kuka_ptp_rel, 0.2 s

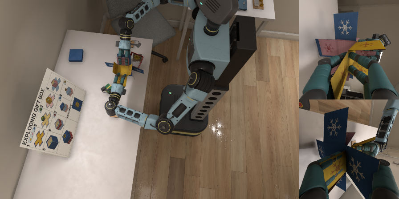R joints 66 34 -76 95 101 -51 -43, 475 49 979, -1 76 -65, -1 65 76, 23, tips 19 -23 127, 19 16 125, -19 16 125, -19 -23 128. L joints 28 38 -33 76 -52 79 -93, 477 117 952, -8 -99 -15, 0 -15 99, 0, tips 19 6 129, 19 -6 129, -19 -6 131, -19 5 129. Torso joints 730. Base. Camera 270 706 2118, 2 -37 -93, -99 -12 2

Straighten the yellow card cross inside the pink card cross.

R: GRIP(7.3)
